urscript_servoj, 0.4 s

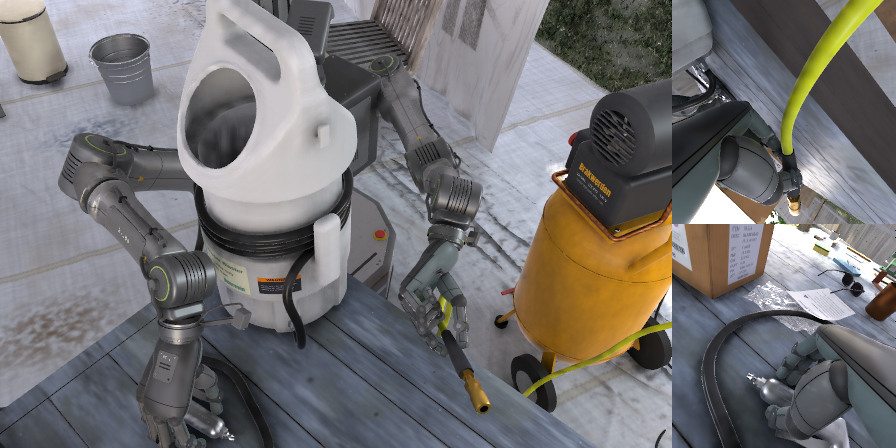R joints -3 128 84 100 -69 76, 524 -739 802, 17 13 -98, 31 -95 -7, 39, tips 18 27 148, 25 84 149, 5 84 149, -15 85 145, -32 87 130. L joints 104 -17 38 -140 66 61, 737 -397 856, 85 -48 -22, 52 68 51, 5, tips 23 -39 148, 19 -70 149, 8 -53 75, -12 -51 66, -26 -49 61. Torso joints 223. Camera 942 -898 1667, -46 51 -72, 74 67 0
servoj([-0.0592, 2.2325, 1.4716, 1.7461, -1.2007, 1.3302]) # right
rq_move(167) # right
set_thumb([0.018, 0.027, 0.148]) # right
set_index([0.025, 0.084, 0.149]) # right
set_middle([0.005, 0.084, 0.149]) # right
set_ring([-0.015, 0.085, 0.145]) # right
set_little([-0.032, 0.087, 0.130]) # right
servoj([1.8195, -0.2950, 0.6575, -2.4483, 1.1460, 1.0570]) # left
rq_move(244) # left
set_thumb([0.023, -0.039, 0.148]) # left
set_index([0.019, -0.070, 0.149]) # left
set_middle([0.008, -0.053, 0.075]) # left
set_ring([-0.012, -0.051, 0.066]) # left
set_little([-0.026, -0.049, 0.061]) # left
set_torso([0.223])

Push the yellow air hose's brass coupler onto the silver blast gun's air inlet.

servoj([-0.0956, 2.2715, 1.5152, 1.6827, -1.2089, 1.4344]) # right
rq_move(166) # right
set_little([-0.033, 0.087, 0.130]) # right
servoj([1.8212, -0.2951, 0.6556, -2.4478, 1.1459, 1.0551]) # left
rq_move(255) # left
set_thumb([0.020, -0.080, 0.129]) # left
set_index([0.028, -0.029, 0.126]) # left
set_ring([-0.012, -0.052, 0.066]) # left
set_little([-0.025, -0.049, 0.061]) # left
